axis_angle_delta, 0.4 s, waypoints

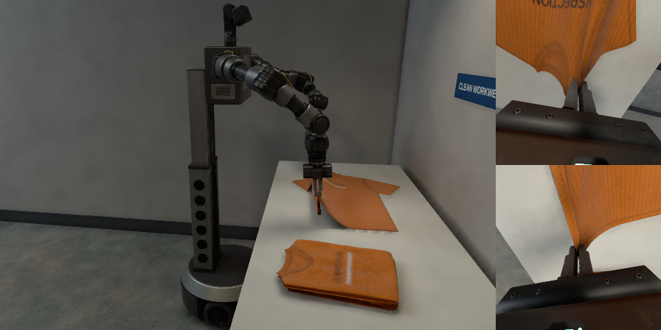R 496 -515 143, 7 0 -100, 100 0 7, 5. L 508 111 144, 7 0 -100, -100 0 -7, 6. Base. Camera 419 -1893 684, -14 94 -30, 99 15 -1

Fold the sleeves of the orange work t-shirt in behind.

right position: 0.0 -0.1 4.7; rotation: 0.04 -1.00 -0.01 4.3; gripper: 0.7
left position: 0.1 0.1 4.7; rotation: 0.01 -1.00 0.01 4.2; gripper: 0.7
